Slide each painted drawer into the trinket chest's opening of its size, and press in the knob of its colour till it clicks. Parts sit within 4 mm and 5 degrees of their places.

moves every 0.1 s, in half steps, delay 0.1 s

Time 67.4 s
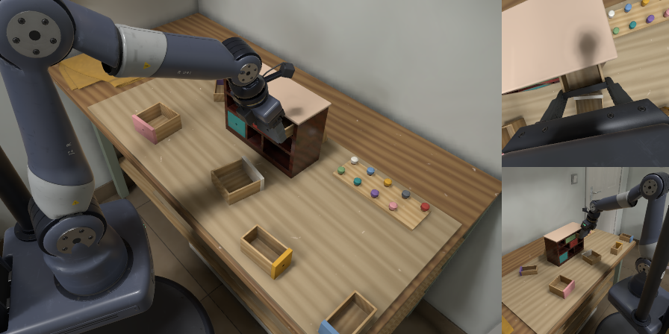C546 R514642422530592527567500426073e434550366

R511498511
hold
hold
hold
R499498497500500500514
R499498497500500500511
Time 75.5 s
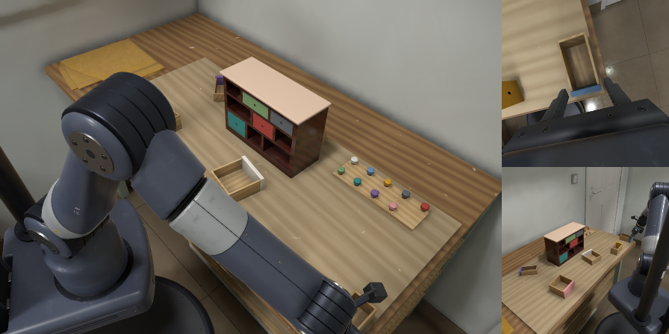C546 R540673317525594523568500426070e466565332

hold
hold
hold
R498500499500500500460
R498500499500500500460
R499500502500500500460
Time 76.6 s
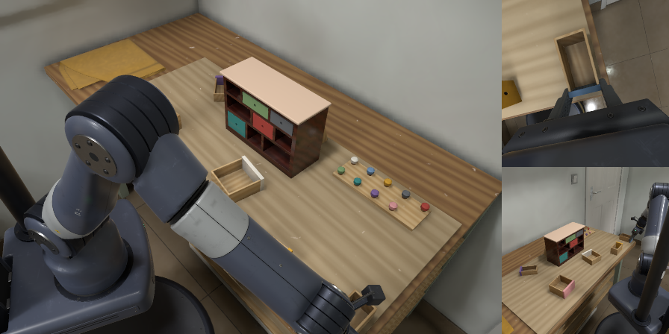C546 R540673317525594523568500426053e466565332

R479452539
R463442569
R450440594
R445448605500500500500
R443456611
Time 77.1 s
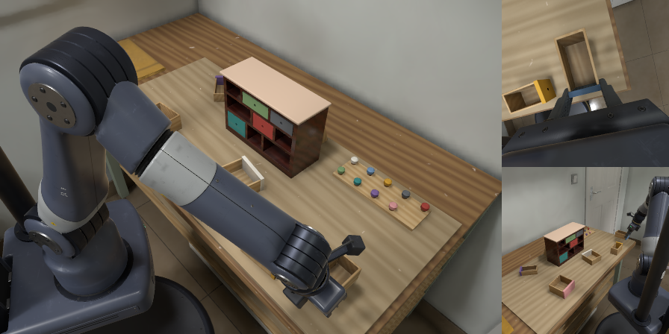C546 R530659337526594523567499426053e450554345

R442464613
R444470615
R444476620
R443482621
R446484620
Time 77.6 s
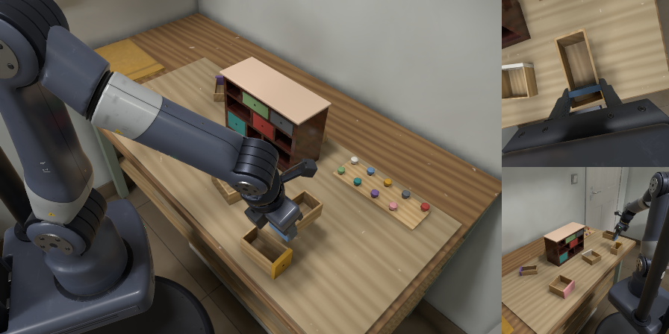C546 R514652368526594522567499426053e429549355

R447488623
R448496619
R456502616
R468504608
R484504586
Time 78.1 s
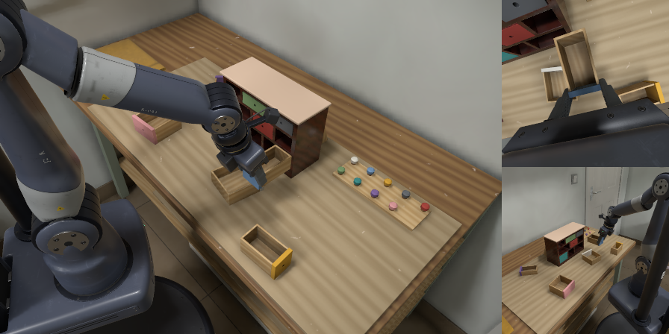C546 R501651400526594522567499426053e423548358

R503506560
R510504534
R507502514
hold
hold
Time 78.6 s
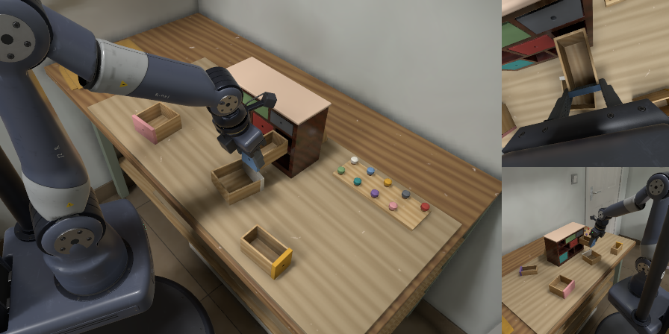C546 R502652409525594523568500426053e427549360

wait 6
R500500496
hold
R501498498
hold
hold
R504500502
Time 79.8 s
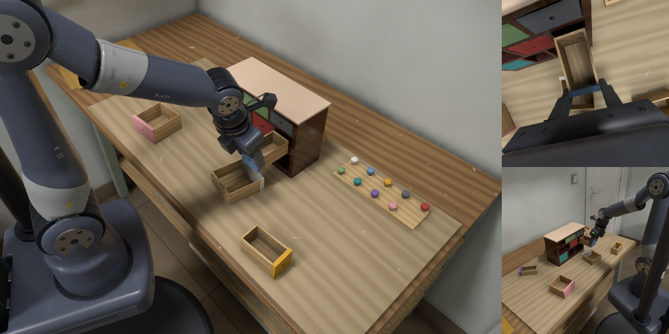C546 R502652408525594523568500426053e427548360

R509502504
R514502508
R518500514
R526498522
R532500526
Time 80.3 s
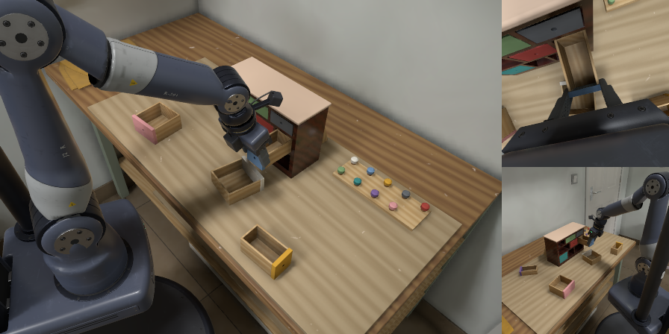C546 R508652413525594523568500426053e432549363

R535500530
R533500529
R532500528
R529498525
R524498521
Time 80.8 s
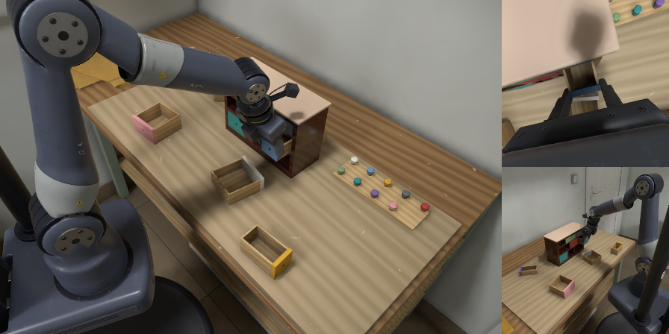C546 R515653420525594523568500426053e440552369

R520498515
R512500507
R504500502
hold
hold
R499498497500500500515
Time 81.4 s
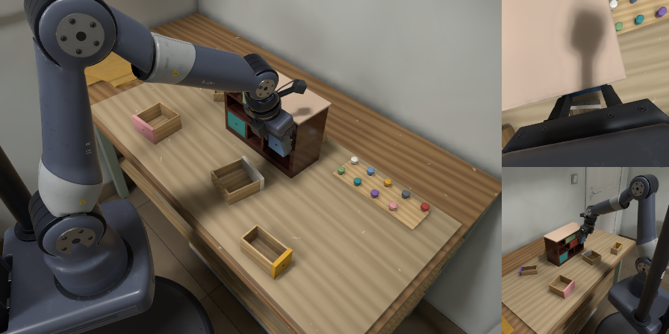C546 R518653422525594523568500426053e443553371

R499498497500500500511
hold
hold
R495500496
R486502488
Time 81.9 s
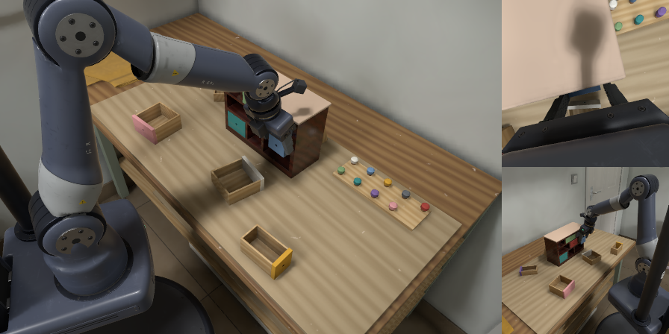C546 R518653422525594523568500426064e442553370

R479502483
R478502480
R483502484
R492502492500502500500
hold
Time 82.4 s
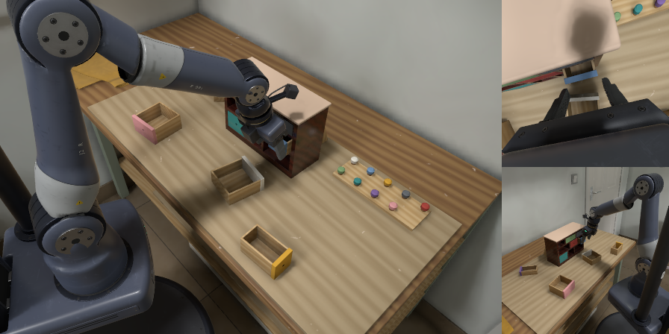C546 R514653418525594523567500426064e439551368

hold
hold
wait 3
R499498497500500500472
hold
hold
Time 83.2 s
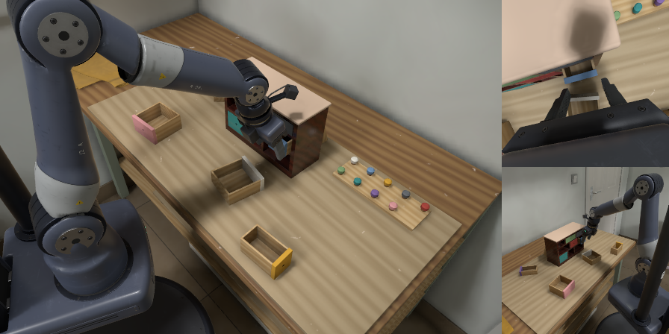C546 R514653418525594523567500426053e439551368

hold
R500500500
hold
R504498502
R508498506500498500500
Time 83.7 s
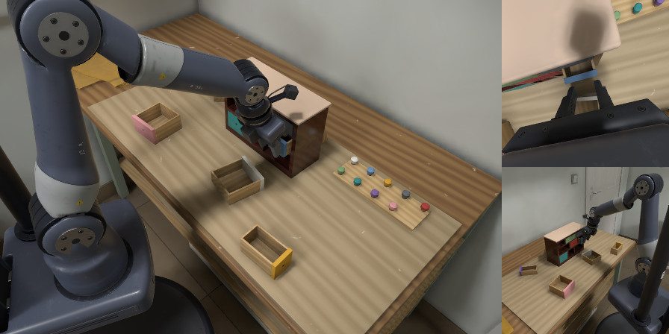C546 R514653418525594523567500426036e439551368

R511498511
R514500514
R516498513
R517498511
R513498510
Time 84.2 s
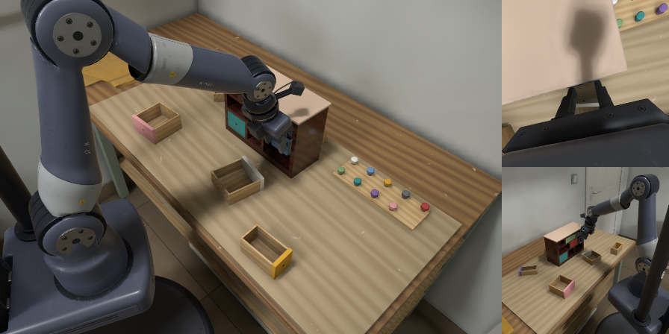C546 R518653422525594523568500426036e443553371

R510500508
R507500505
hold
hold
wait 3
R477496499502500501534
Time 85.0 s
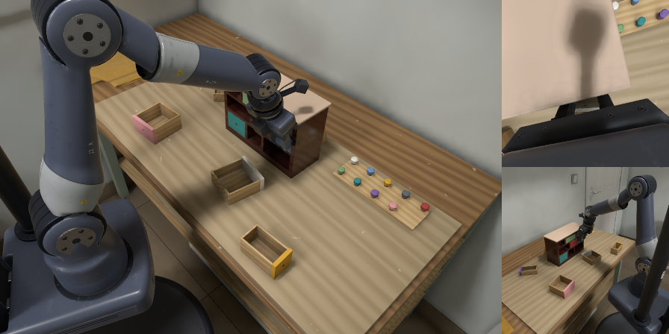C546 R519653424525594523568500426036e444553372

R453494504
R424488527
R406486550500502500500
R400484563497514501500
R403486568495528507500
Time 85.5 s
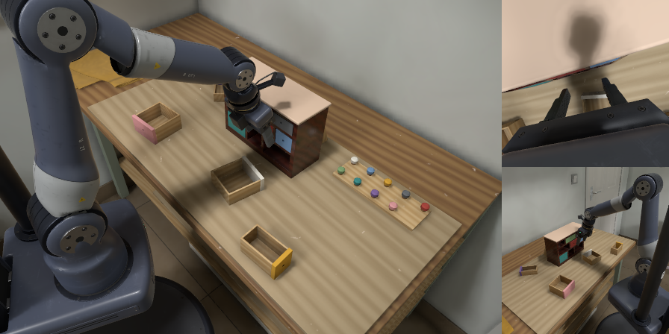C546 R499651433526594521564500423070e433550370

R407488574496540509500
R415490579495548511500
R421492586495554513500
R422494593496560516500
R429498598499566519500
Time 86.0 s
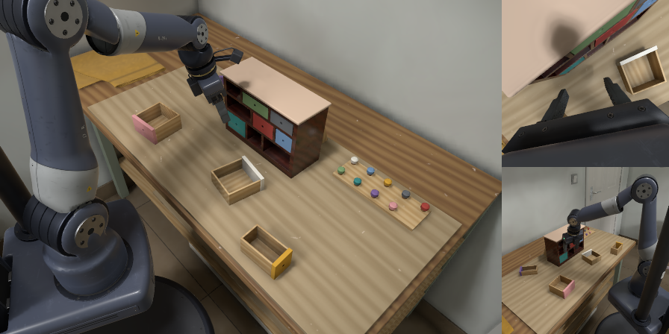C546 R478648453523597507529500404070e431553383

R441502601500570520500
R454502605502576520500
R468504604505578519500
R482506605508578518500
R494510608510580517500
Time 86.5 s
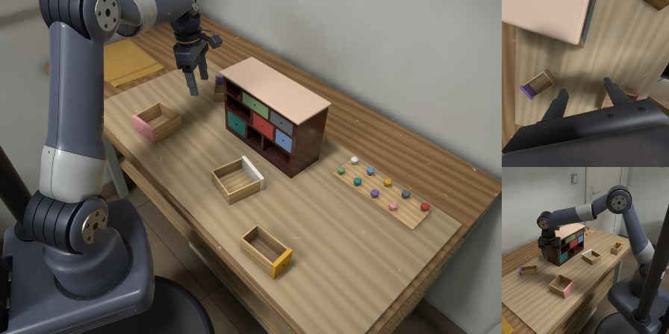C546 R464649484505600497455500411070e435567408

R507516609515582517500
R519522610516582513500
R533524607518580510500
R543528600520578508500
R549530585519572506500
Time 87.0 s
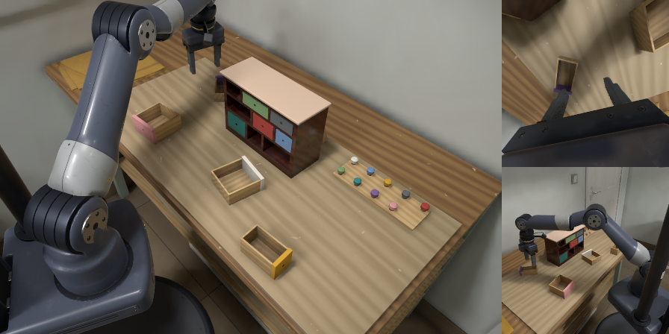C546 R468654511496599509408500460070e443589427

R550534568516562502500
R538532544513540501500
R525528523509520499500
R511514509
hold
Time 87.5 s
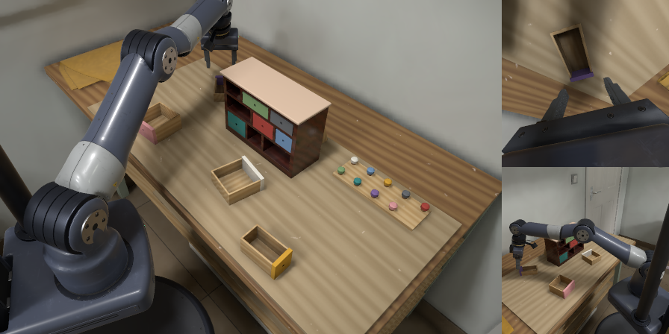C546 R477663524499598520400500499070e448602433

hold
R501498498500500500500
hold
hold
hold
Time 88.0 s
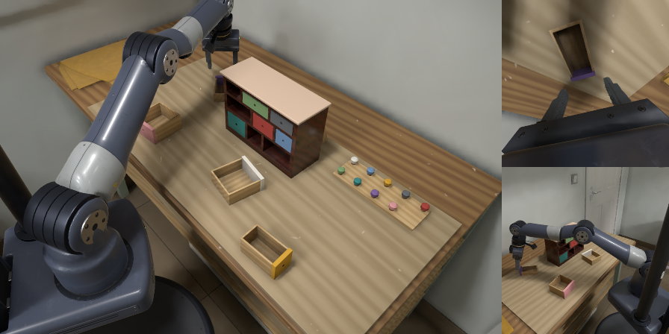C546 R477663525499598521400500499070e448602433

hold
hold
R499496497
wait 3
R500508496
R500518496500502500500
R499528497
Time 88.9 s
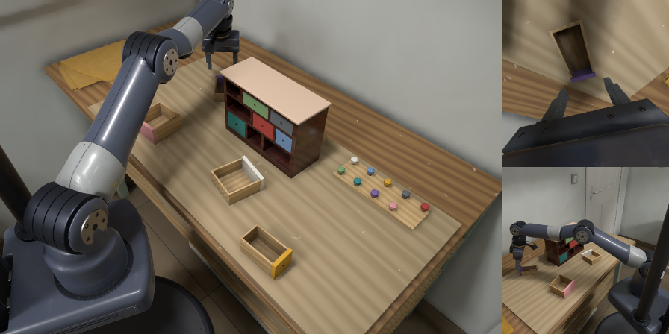C546 R478666524500598521400500500070e448602433

R499534497
R499536497501500498500
R500534496
R499530497
R501522498
